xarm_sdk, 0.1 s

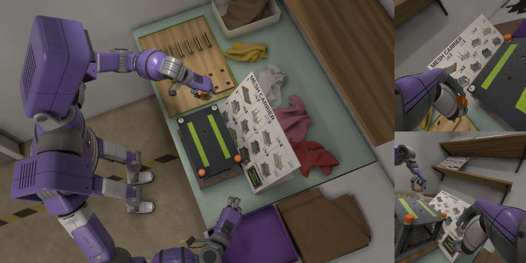R 516 -260 235, 14 53 -84, 60 63 50, 34, tips 15 23 124, 24 71 125, 6 71 125, -10 40 66. L 463 188 218, 0 0 -100, -100 9 0, 18, tips 15 -30 124, 24 -62 126, 6 -64 125, -10 -42 56. Base. Camera 454 -413 1414, -2 35 -94, 100 -8 -5
right.set_servo_cartesian([516.4, -260.3, 235.1, 149.3, -13.1, 144.1])
right.set_gripper_position(298)
right.move_thumb(15.2, 22.6, 124.0)
right.move_index(23.6, 71.0, 125.3)
right.move_middle(6.1, 71.4, 125.3)
right.move_ring(-10.1, 40.3, 65.9)
left.set_servo_cartesian([463.1, 187.9, 217.8, -180.0, 0.2, -95.3])
left.set_gripper_position(159)
left.move_thumb(14.9, -30.3, 123.9)
left.move_index(23.7, -62.2, 125.6)
left.move_middle(6.1, -64.3, 125.0)
left.move_ring(-9.9, -42.3, 56.1)
base.move(0.0, 0.0, 0.0)

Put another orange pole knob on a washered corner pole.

right.set_servo_cartesian([516.4, -260.4, 235.1, 149.2, -13.2, 144.1])
right.move_thumb(15.3, 21.7, 124.2)
right.move_index(23.7, 70.7, 125.3)
right.move_middle(6.3, 70.9, 125.3)
right.move_ring(-10.1, 40.0, 66.2)
left.set_servo_cartesian([494.1, 158.9, 218.8, -180.0, 0.2, -94.3])
left.set_gripper_position(26)
left.move_thumb(16.0, -44.2, 119.6)
left.move_index(22.9, -55.1, 122.9)
left.move_middle(5.5, -58.3, 123.1)
left.move_ring(-9.9, -41.5, 56.4)
base.move(-0.2, -0.1, 0.0)
